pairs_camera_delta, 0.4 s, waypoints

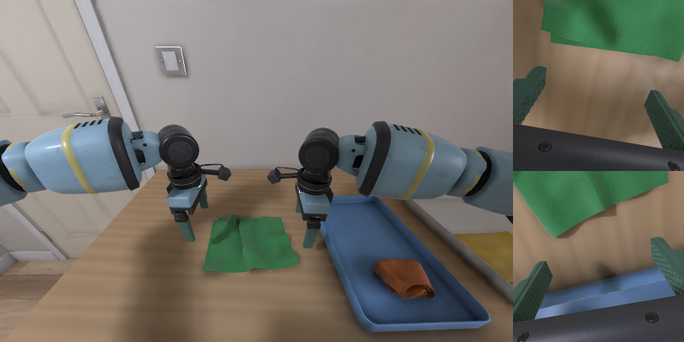R 121 136 438, 0 85 53, 4 -53 85, 100. L -155 126 450, 1 85 53, -4 53 -85, 100. Base. Head 0 32. Camera 1185, 0 -85 -53

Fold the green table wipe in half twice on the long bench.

R: position x=+1 y=-2 z=+10 rotation rx=+0.0 ry=-2.3 rz=-1.9 | L: position x=-2 y=+7 z=-6 rotation rx=+0.1 ry=-2.8 rz=-1.1 | base forward=+0 left=+0 turn_left=+0.0
